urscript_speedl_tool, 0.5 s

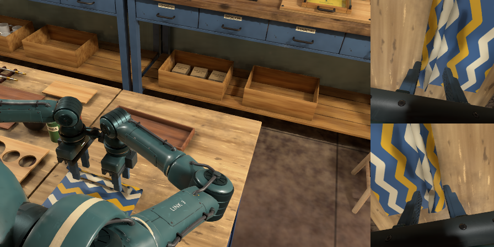R -148 773 685, 0 100 0, 33 0 95, 40. L -270 773 724, 1 100 0, -32 0 -95, 40. Base. Camera 816, 2 63 77, 100 -4 0

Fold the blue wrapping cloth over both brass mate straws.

speedl(in_tool([-0.002, 0.018, 0.000, 0.00, 0.00, 0.00]), a=5) # right
rq_move(227) # right
speedl(in_tool([-0.001, -0.010, -0.001, 0.00, 0.00, 0.00]), a=5) # left
rq_move(228) # left
set_base([0.000, 0.000, 0.000])
